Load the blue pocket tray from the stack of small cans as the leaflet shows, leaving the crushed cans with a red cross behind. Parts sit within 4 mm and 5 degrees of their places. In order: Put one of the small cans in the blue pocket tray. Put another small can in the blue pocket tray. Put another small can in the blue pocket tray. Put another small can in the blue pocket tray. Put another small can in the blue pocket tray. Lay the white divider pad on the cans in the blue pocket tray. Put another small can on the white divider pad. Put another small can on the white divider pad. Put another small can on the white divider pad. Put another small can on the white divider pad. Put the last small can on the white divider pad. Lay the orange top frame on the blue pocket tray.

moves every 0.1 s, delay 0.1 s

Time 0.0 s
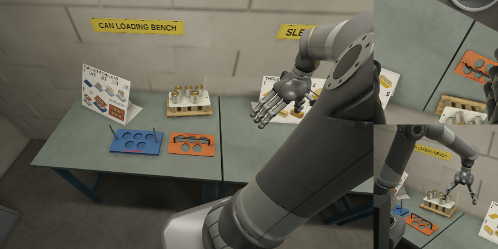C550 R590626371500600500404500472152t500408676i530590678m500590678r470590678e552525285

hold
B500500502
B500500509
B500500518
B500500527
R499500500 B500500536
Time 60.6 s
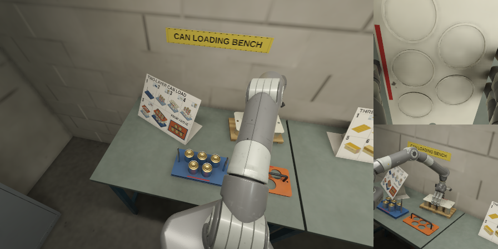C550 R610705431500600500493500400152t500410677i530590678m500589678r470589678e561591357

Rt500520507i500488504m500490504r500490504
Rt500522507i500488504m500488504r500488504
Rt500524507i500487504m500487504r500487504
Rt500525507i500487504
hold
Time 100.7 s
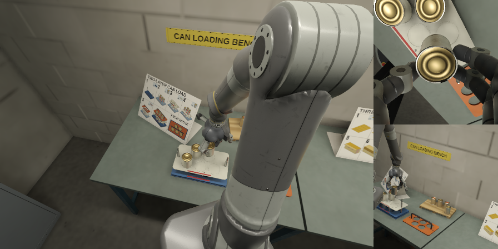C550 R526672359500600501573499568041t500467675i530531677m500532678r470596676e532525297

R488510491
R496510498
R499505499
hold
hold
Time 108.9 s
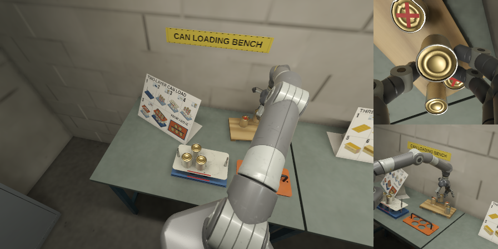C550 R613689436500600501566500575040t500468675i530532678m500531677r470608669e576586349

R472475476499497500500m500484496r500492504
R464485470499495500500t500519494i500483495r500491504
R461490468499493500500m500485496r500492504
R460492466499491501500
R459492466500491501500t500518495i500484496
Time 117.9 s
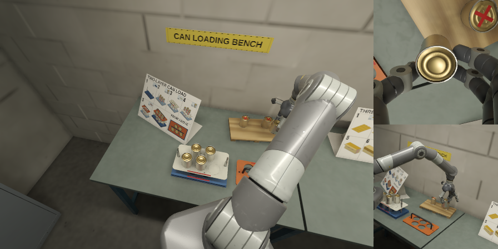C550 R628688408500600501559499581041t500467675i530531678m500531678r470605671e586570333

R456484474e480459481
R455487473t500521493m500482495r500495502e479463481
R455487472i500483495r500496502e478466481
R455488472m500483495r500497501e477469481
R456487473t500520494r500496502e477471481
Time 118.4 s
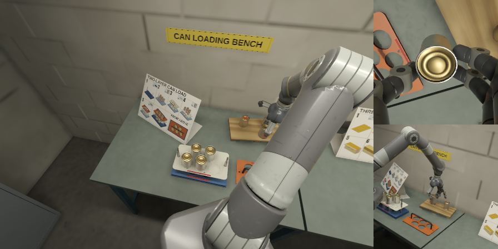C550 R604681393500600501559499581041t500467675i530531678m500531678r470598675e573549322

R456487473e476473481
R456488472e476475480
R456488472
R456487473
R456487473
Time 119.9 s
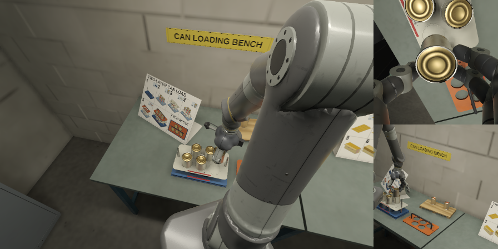C550 R539673352500600500559500581041t500467675i530531678m500531678r470595676e538524293

R499508499
hold
R500499500
hold
R500500500
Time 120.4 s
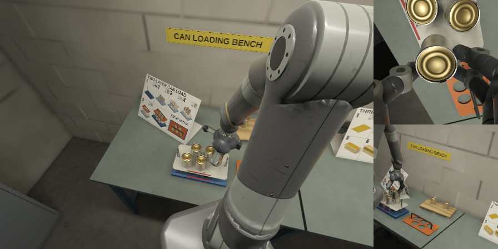C550 R539675352500600500559500581041t500467675i530531678m500531678r470595676e539525295

R500505500
R500512499501500500500
R500522499e512508519
R500529499501500501500e514512527
R500530500e509513530
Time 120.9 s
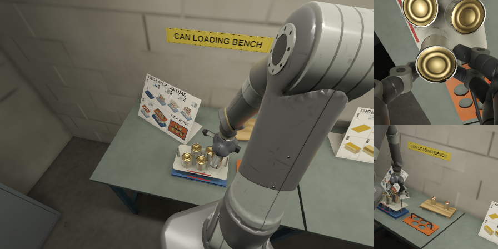C550 R539684352499600501559500581041t500467675i530531678m500531678r470595676e543528304

R500527500501500500500e504513529
R500521500m500484496r500499500e502511523
R500514499
R500507499
hold
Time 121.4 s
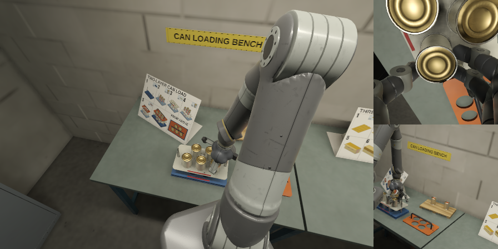C550 R539695351499600501559499581041t500467675i530531678m500531678r470594677e544534315

hold
hold
Rt500516495i500489497m500489497
Rt500508501i500493500m500494501
R500500500t500485508i500513505m500517506r500499501
Rt500457506i500532506m500539505r500497501
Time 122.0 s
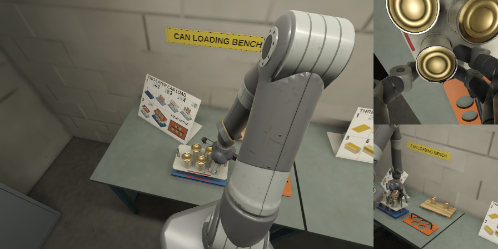C550 R539695351499600502559499581045t500465677i530533679m500534680r470594677e544534315

Rt500445500i500545503m500548502
Rt500453494i500542498m500542495r500497501
Rt500474494i500531494m500526494
Rt500488496
Rt500494498
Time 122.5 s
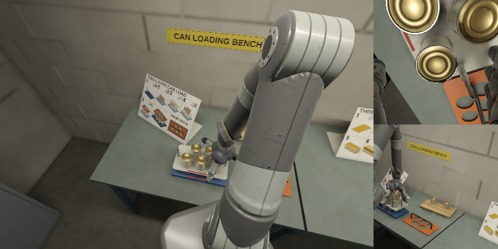C550 R539695351499600502559499581152t500411677i530587680m500589679r470591678e544534315

R500499500t500495498m500502499
R500493500t500498499
R501485500t500504499i500497499m500496499r500495500
R506476500500501500500t500512500i500489500m500488500r500488500
R511471500500503500500i500489500r500488500
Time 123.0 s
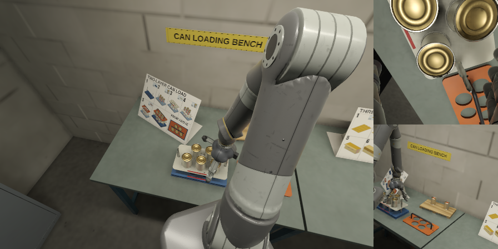C550 R540689351499600502560499580149t500412676i530585679m500585678r470585678e544530308

R517478499499509500500t500510500i500489500m500489500r500489500
R521488500499515500500t500508499i500490499m500489499r500489499
R520495501500518500500t500507500i500490500m500489500r500489500
R517498500500518500500t500506500i500489500m500489500r500489500
R514499500500518500500t500507500i500488500m500488500r500488500
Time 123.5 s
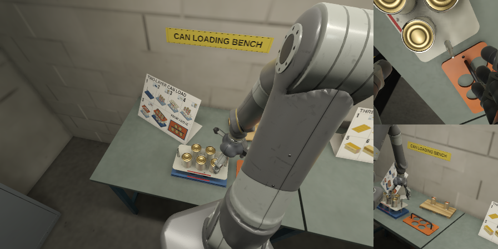C550 R549682351500600502579499562119t500425676i530568678m500567678r470567678e544527300

R513500500500518500500t500508500i500489500m500488500r500488500
R514500500500518500500t500508499i500489500m500489500r500488500
R514500500499518500500t500509499i500488500m500488500r500488500
R513500500499518500500t500509499i500488500m500488500r500488500
R513500500500518499500t500510500i500488500m500488500r500488500
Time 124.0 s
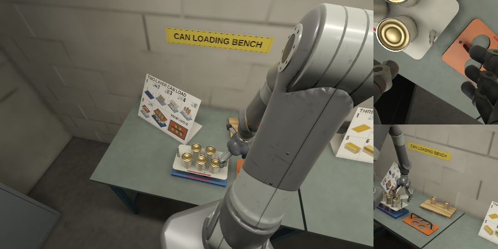C550 R557682351500600501595500531090t500436676i530551678m500550678r470549678e545528301

R514500500500518499500t500511500i500488500m500488500r500488500
R514500500500518500500t500511500i500488500m500488500r500488500
R514500500500518500500t500511500i500488500m500488500r500488500
R514499500500518500500t500512500i500487500m500488500r500488500
R513499500500518500500t500512500i500489500m500494500r500495500
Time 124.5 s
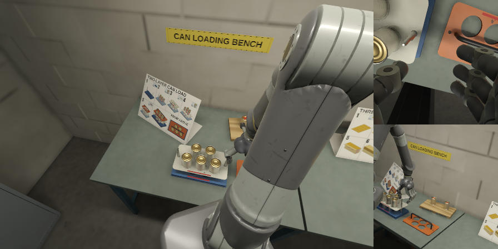C550 R564682351500600501600500496058t500451676i530533678m500532678r470532678e546528302

R514500500500518499500t500512500i500494500m500495500r500495500e505501500
R514500500500518499500t500512500i500496500m500496500r500496500e505502501
R514500499500518500500t500512500
R513500500500517500500t500508500m500499500r500499500
R513500500500518500500t500506499i500496499m500496499r500496499
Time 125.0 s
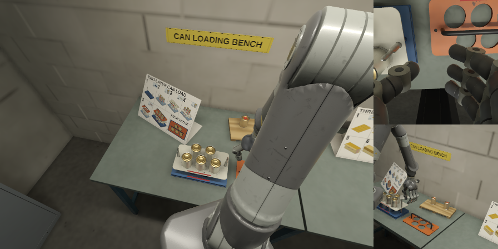C550 R572682351501600501593500463036t500467676i530526678m500526678r470526678e548529303

R514500500500518500500t500503500i500500499m500499500r500499500
R514500500500518500500t500505499i500498499m500497499r500497499
R514501500500518500500t500512497i500495499m500494499r500495499
R514501500500518500500t500501500i500500501m500499500r500501500
R513501500500518500500t500500501i500502501m500502501
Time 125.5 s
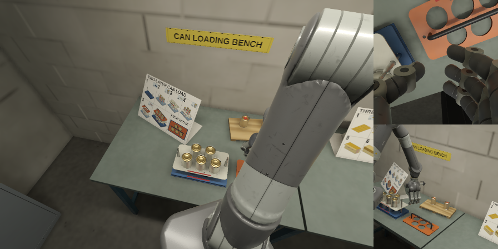C550 R580682351500600500574500433023t500475674i530522677m500521677r470522677e550530305

R513502499500518499500m500504501
R513502500500518499500
R513502500500518500500
R514503500500518500500
R514504500500518500500
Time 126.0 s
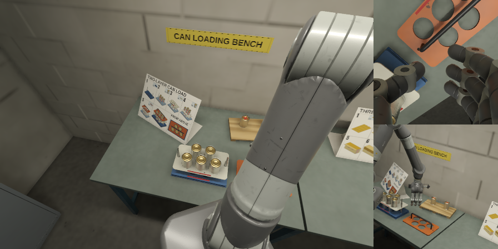C550 R587683351501600500546500411030t500472676i530525678m500525678r470525678e551532309

R513504500500518500500
R512504500500518500500
R512505500500518500500
R513506500500518500500
R512507500500518500500e507506507
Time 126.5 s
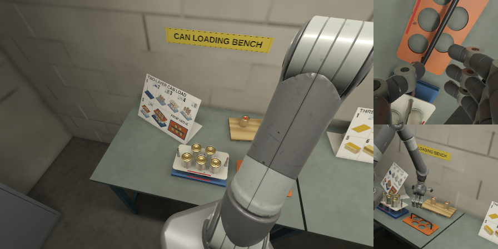C550 R594686351500600500513500401030t500472676i530525678m500525678r470525678e554535313

R512507500500518500500
R513510499500518500500
R513515499500517499500
R513522500500513499500
R512526500500508500500
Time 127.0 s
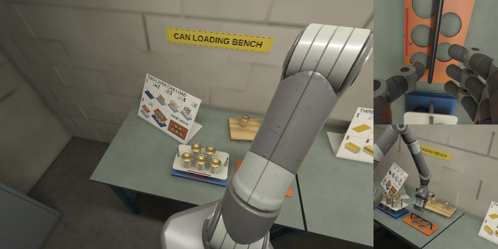C550 R601694351500600499481500402030t500472676i530525678m500525678r470525678e559541320

R508524500500504500500
R503517500
R500508500
R499502500
hold
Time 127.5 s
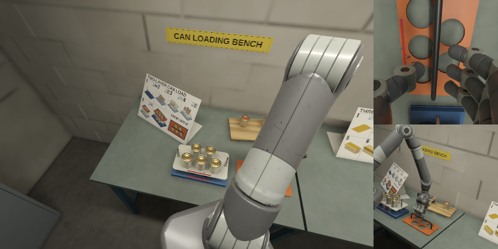C550 R603701351500600499478499402030t500472676i530525678m500525678r470525678e564546325

hold
R500505500t500502499i500498499m500499499
R499512499t500509497i500495498m500495498r500497499
R500519499t500503499i500498499m500498499r500499500
R500523500t500508497i500496499m500496499r500496499
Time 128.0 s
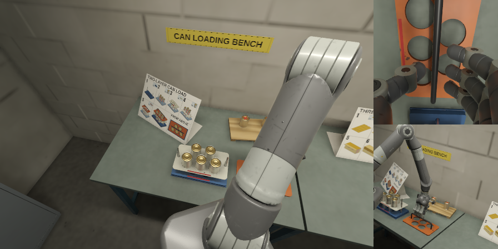C550 R603706351500600499478499402022t500477674i530522677m500522677r470524677e566549327

R500519500t500501502i500498501m500498501r500497501
R500512500r500497501
R500506500t500500502i500498501m500498501r500497501
R500502500t500503500i500496500m500496500r500495500
Rt500505500i500496500m500496500r500495500
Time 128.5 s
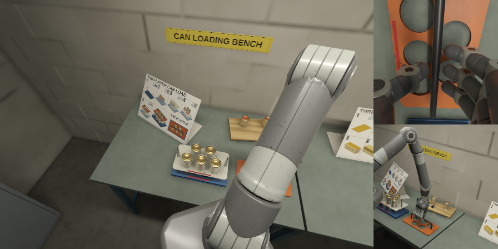C550 R603713351500600499478499402017t500479676i530519678m500519678r470519678e569553330

Rt500505500i500496500m500496500r500495500
Rt500504500i500496500m500496500r500495500
Rt500502500i500496500m500496500r500495500
Rt500499500i500495500m500496500r500499500
Rt500505498i500498499m500499499r500497498
Rt500514494i500494498m500495498r500493497
Rt500523489i500491495m500491496r500489495
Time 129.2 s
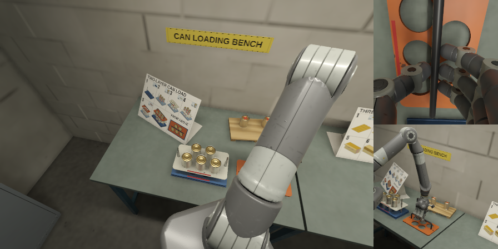C550 R603712351500600499478500402009t500482676i530514678m500514678r470514678e569553330

R500499500t500525488i500489495m500489495r500487495
R500493500t500523489i500488495
R500484500e495488490
R500472500m500489496e489481485
R500461499e481476482
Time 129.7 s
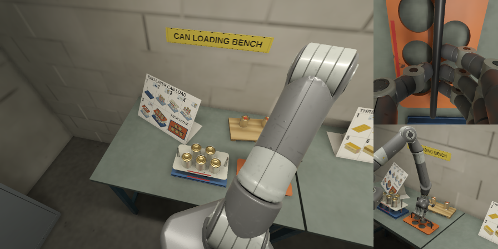C550 R603708351500600499478500402006t500485675i530514678m500514677r470514678e567548326

R498453500
R495449501500500500500
R492448502
R488450502500499500500
R485457502499494501500
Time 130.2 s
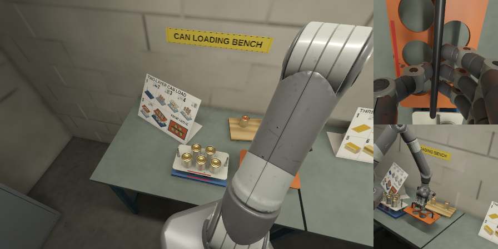C550 R601682351501600501478501402006t500485675i530514678m500514677r470514678e551533312

R483466503499488501500
R485475504499484500500
R487482503499482500500
R488487502500482500500
R488489502500482501500
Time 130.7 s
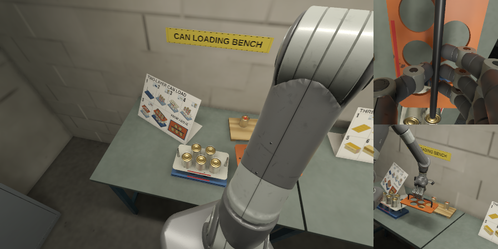C550 R593667353501600500504500400006t500485675i530514678m500514677r470514678e544528301

R487490502500482501500
R487490503500482500500
R486491503500482500500
R487492502500482500500
R487493502500482500500
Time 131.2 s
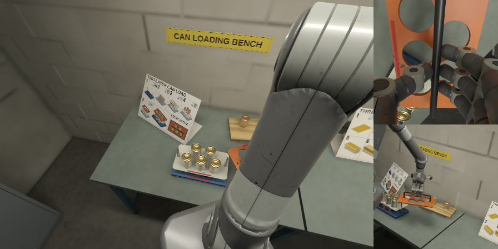C550 R585662354500600500538500407006t500485675i530514678m500514677r470514678e541526296

R486494503499482500500
R485494503499482501500
R485495503500482501500
R485496502500482500500
R485496502500483500500
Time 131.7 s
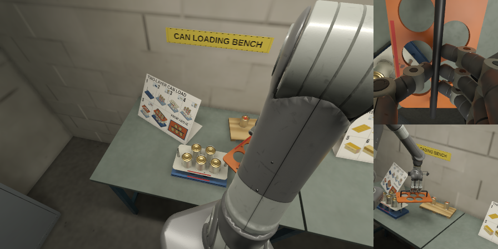C550 R578660356500600500567500426006t500485675i530514678m500514677r470514678e539524292

R485497503500483500500
R485498503500482500500
R485498502500482501500
R485498502500482501500
R485499502500482500500
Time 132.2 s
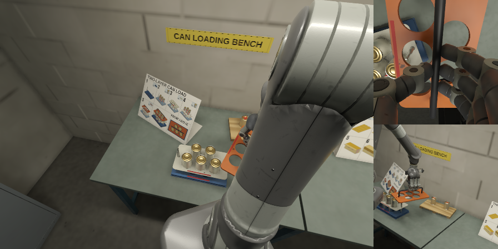C550 R569659357500600500588500453006t500485675i530514678m500514677r470514678e537524290

R484499503500482500500
R484499503500482500500
R485500503500482500500
R485501503500482501500
R485501503500482501500
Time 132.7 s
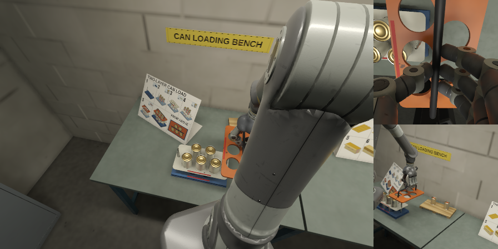C550 R561659359500600500599500486006t500485675i530514678m500514677r470514678e535524290

R485500502501482500500
R485500502501482500500
R485500502500483500500
R485500503500483500500
R485501503500482500500t500521490i500487495m500488495
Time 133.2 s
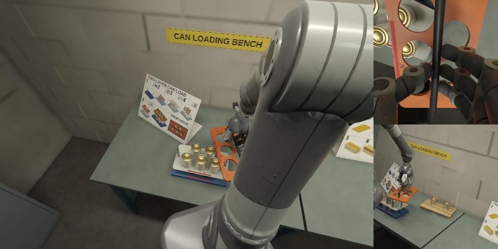C550 R552660360500600500598500520006t500485675i530514678m500514677r470514678e534523289

R484500502500482500500
R484500502500482501500
R485500503500482501500
R485501503500482500500
R485501503500482500500
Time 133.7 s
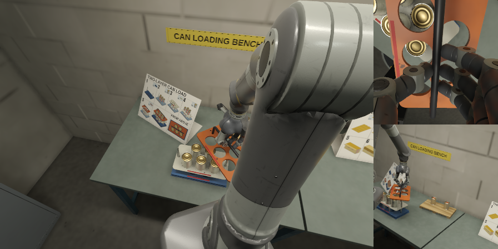C550 R544660361500600500585500553006t500485675i530514678m500514677r470514678e533523290

R485500502500482500500
R485500503500482500500
R485500503500482500500
R485500503500482500500
R485500502500483501500
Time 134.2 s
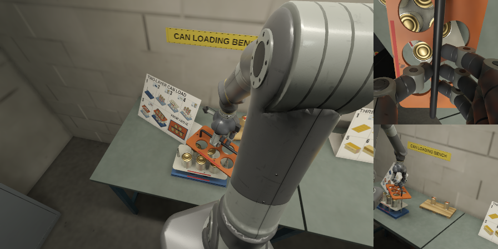C550 R536661363500600500562500579006t500485675i530514678m500514677r470514678e532524292

R485500502500483501500
R483501503500482500500
R481503503500482500500
R477508503500484500500e501503510
R477512504500487500500
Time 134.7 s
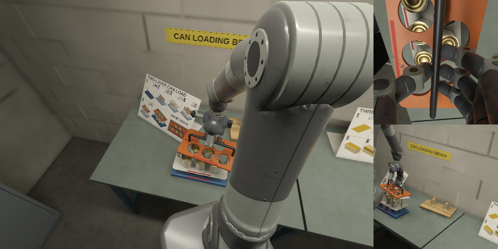C550 R526663365500600500532500595006t500485675i530514678m500514677r470514678e531525295

R484513503500492500500
R492512502
R498507500501500501500
hold
hold
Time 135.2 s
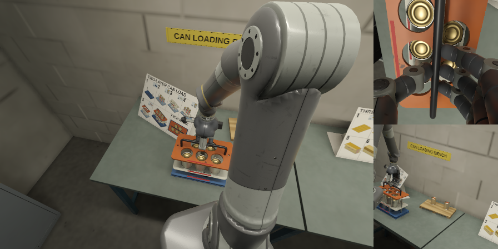C550 R520669366500600500522500597006t500485675i530514678m500514677r470514678e531526300

hold
R499504499502500499500
R499509498504500498500
R499511498
R500512500
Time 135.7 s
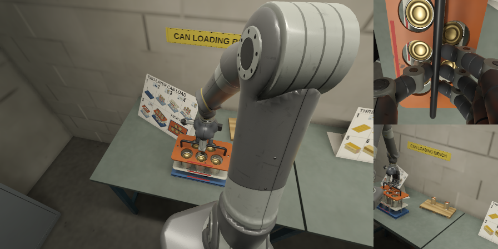C550 R520671365501600504522496597006t500485675i530514678m500514677r470514678e530526301

R500513500
R500512499
R500511499
R500512499
R500511501
